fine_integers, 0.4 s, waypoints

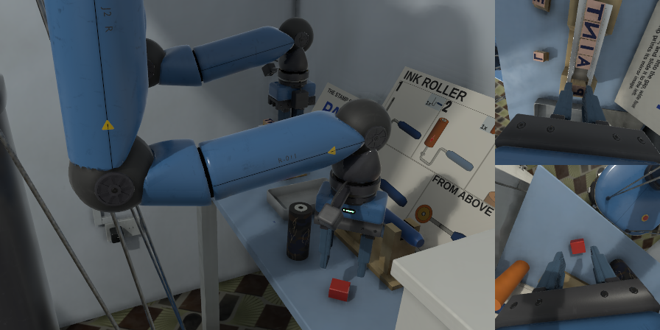R 370 -252 71, 0 0 -100, -72 69 0, 46. L 490 152 104, 0 1 -100, 100 0 0, 21. Base. Camera 7 -707 526, 36 81 -46, 92 -40 1
37039,-25221,7138,12345,-28876,-30,4616,49000,15174,10356,-22122,-22213,-89,2080,0,0,0

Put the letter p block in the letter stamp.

37037,-25213,7145,12346,-28877,-28,4616,49008,15138,9527,-22124,-22221,-100,1089,-2,3,3
